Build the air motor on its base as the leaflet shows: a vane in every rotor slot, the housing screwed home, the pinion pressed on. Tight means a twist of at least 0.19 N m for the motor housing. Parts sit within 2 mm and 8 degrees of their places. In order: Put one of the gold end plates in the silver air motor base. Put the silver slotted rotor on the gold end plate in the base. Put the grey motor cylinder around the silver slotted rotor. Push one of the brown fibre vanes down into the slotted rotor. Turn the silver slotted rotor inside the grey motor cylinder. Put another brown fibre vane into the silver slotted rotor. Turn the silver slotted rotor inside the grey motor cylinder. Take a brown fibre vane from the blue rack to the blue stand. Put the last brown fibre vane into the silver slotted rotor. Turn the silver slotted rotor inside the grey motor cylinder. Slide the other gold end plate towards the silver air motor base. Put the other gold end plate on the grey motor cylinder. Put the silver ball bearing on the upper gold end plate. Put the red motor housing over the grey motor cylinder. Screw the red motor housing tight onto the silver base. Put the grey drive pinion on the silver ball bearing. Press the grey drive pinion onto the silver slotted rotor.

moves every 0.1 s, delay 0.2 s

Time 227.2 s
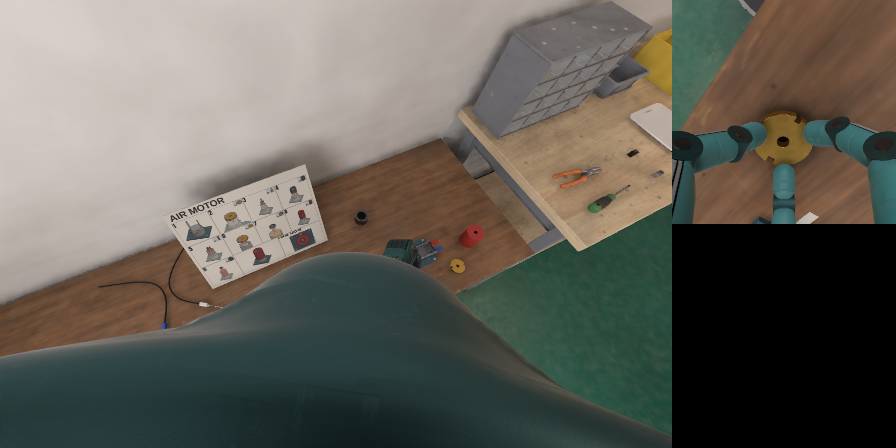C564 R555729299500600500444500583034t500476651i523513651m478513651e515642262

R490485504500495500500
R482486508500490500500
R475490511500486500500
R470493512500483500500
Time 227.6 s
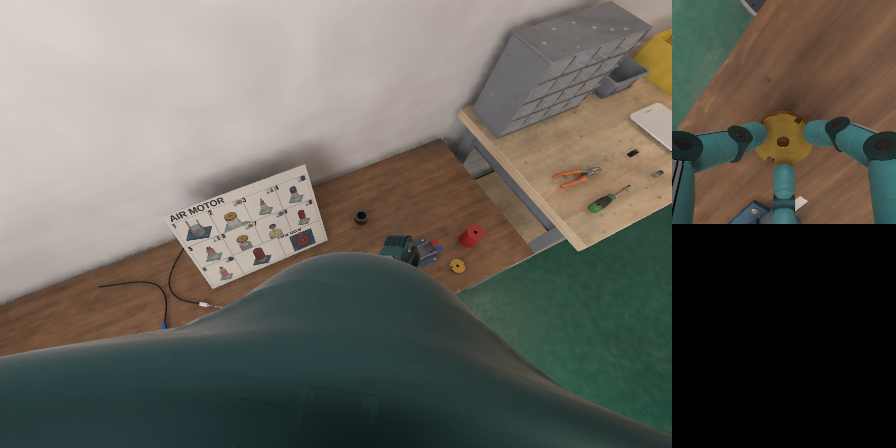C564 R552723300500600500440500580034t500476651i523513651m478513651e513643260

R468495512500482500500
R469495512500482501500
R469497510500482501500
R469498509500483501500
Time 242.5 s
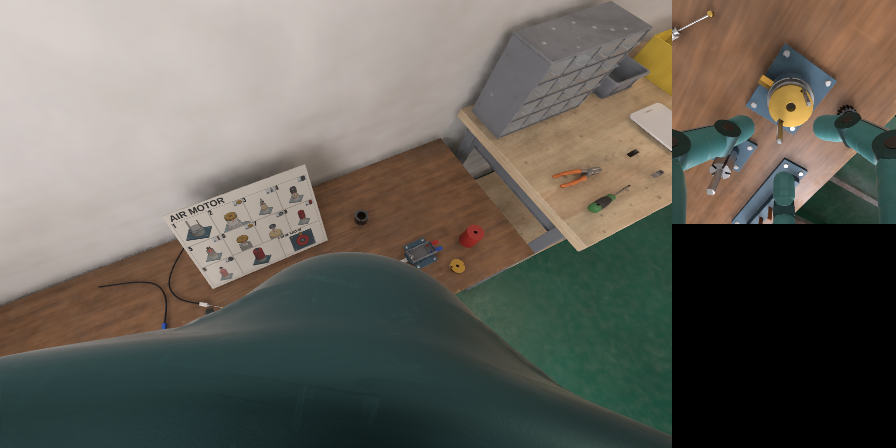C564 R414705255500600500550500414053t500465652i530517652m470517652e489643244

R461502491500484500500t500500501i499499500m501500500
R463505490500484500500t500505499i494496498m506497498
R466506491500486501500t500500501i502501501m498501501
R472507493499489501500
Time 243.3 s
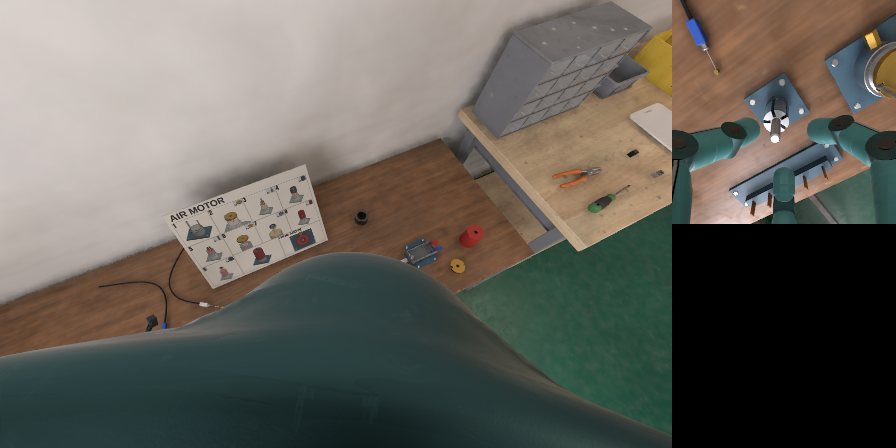C564 R388709249501600500579499438044t500469653i526515652m474515652e466634243

hold
hold
R500501501t500504499i498499500m502499500
R500503501t500506499i496498500m504498500
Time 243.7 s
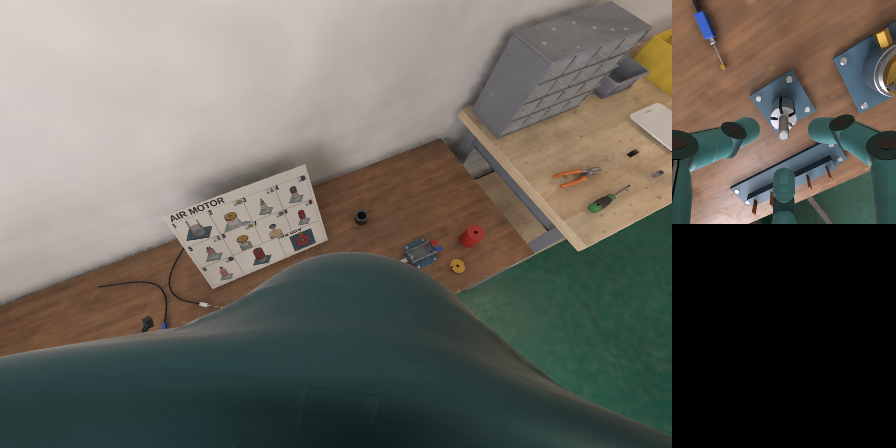C564 R387709248501600500580499440045t500469653i526515652m473515652e464634242

R500505501t500505500
R500507500t500504500i496498500m504498500
R500510501i497498500m504498500
R501511501t500503499i495497499m504498499
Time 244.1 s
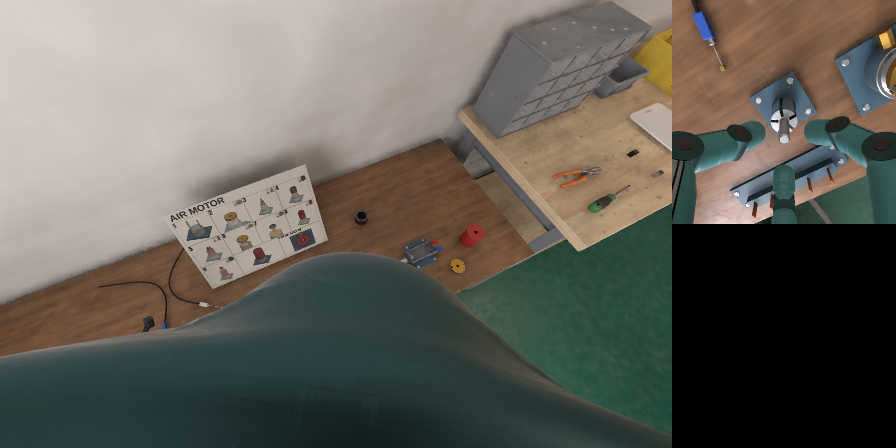C564 R387710248501600500580499440036t500475652i523513652m477514652e464633243

R501510501t500501500i499499500m501499500
R500508501t500503499i497498499m503498499
R500505501t500507497i492495496m509495496
R500503501t500499501i501500501m500500501
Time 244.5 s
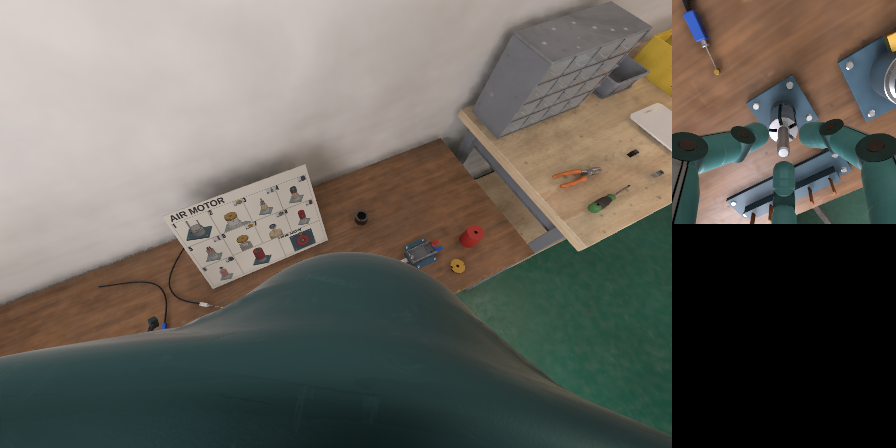C564 R387715249501600500580499440029t500477652i520511652m480512652e462633243

hold
Ri505503502
hold
hold
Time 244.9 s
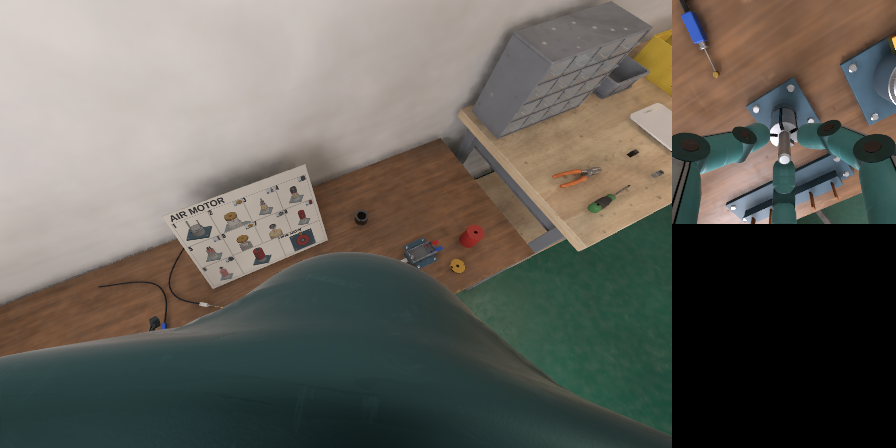C564 R387716249501600500580499440027t500478652i519511652m481511652e461632243

R500500499
R500500498
R500500498
hold
hold
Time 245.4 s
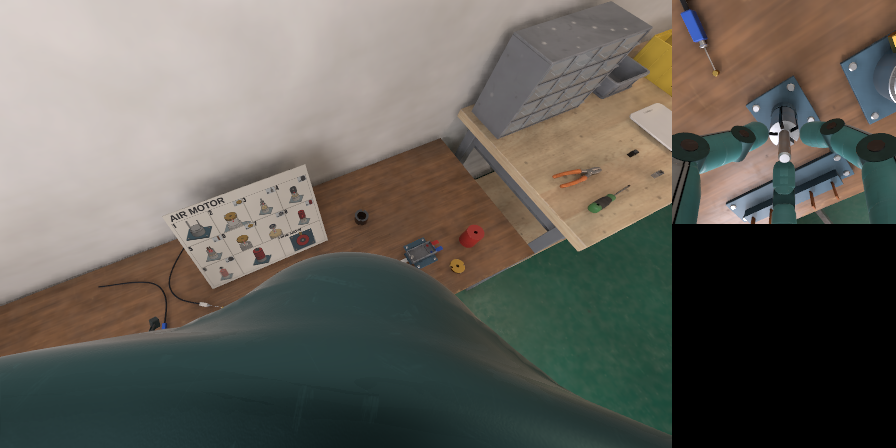C564 R387716249501600500580499440030t500477653i520512652m480511653e461632242

hold
Rt500506500i496498500m505497500
hold
Rt500506500i496498500m505497500
Rt500506500i496498500m505497500
Rt500506500i496498500m505497500
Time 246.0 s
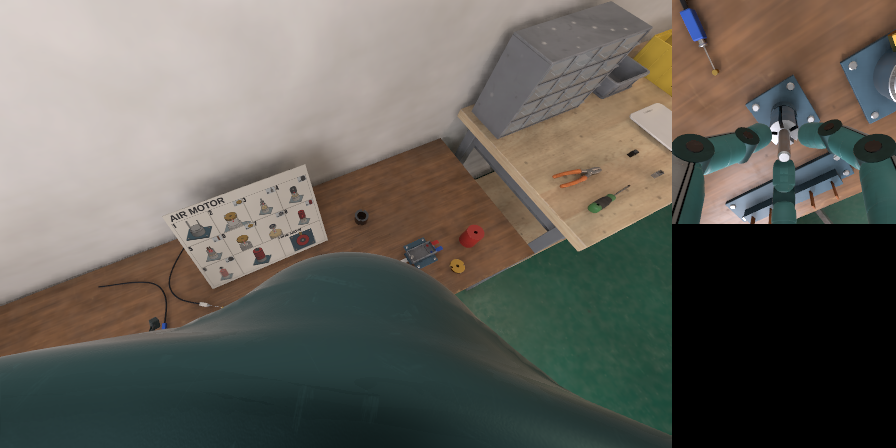C564 R387716249501600500580499440023t500481653i518510652m483510653e461632242

Rt500506499i496498500m505497499
Rt500506500i496498500m505497500
Rt500501500i496498500m505497500
Ri496498500m500500499
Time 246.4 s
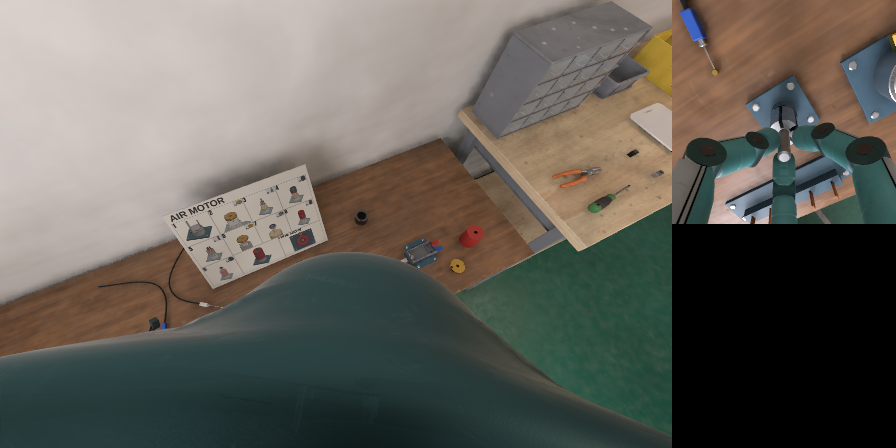C564 R387716249501600500580499440011t500488653i514508652m489506653e461632242

Rt500505498i496498498m505497497
Rt500512494i490494493m512493492
Rt500514493i487492491m516490490
R500500500
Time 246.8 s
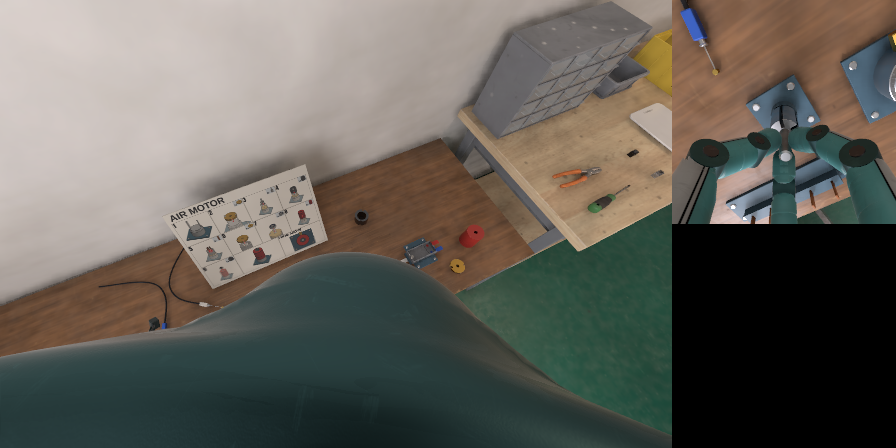C564 R387716249501600500580499440007t500489653i511506653m490506653e461632242

hold
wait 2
R500498500
R500497500
R500496500
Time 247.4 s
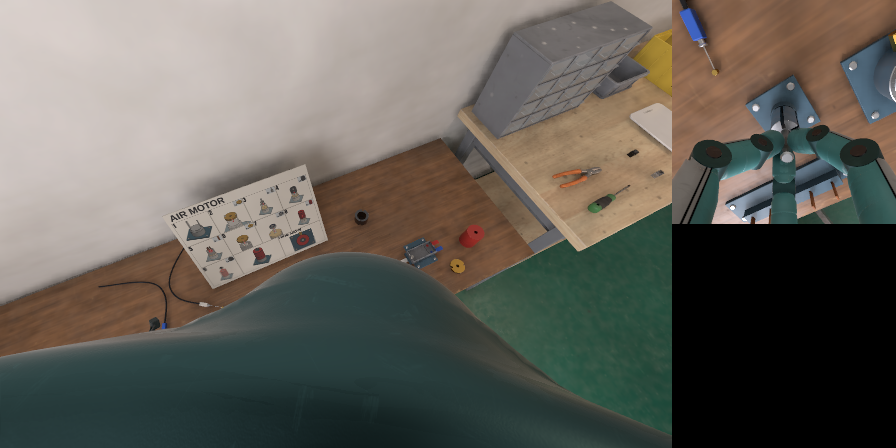C564 R387716249501600500580499440005t500491652i511506652m491505652e461632242

R500496500
R500495500
R500495500
R500493500
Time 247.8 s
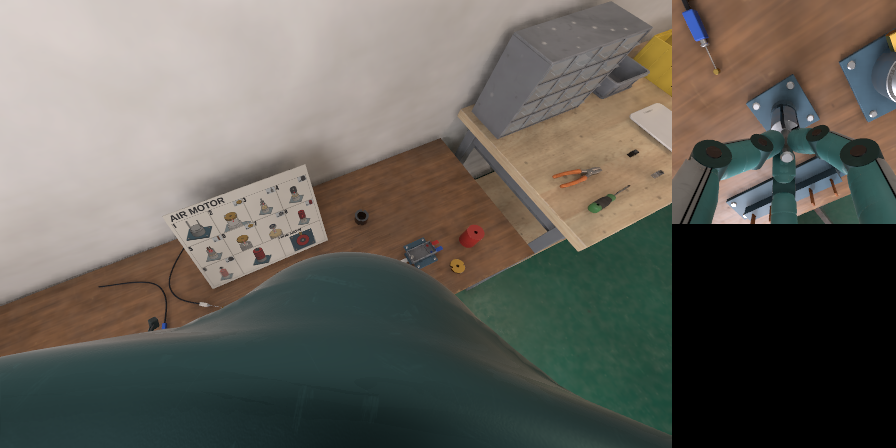C564 R387715249501600500580499440005t500491652i511506652m491505652e462632242

R500491500t500513493i485491491m517490490
R500490500t500515492i483490489m519489488
R500491500t500516491i481489488m520488486
R500491500m520488486
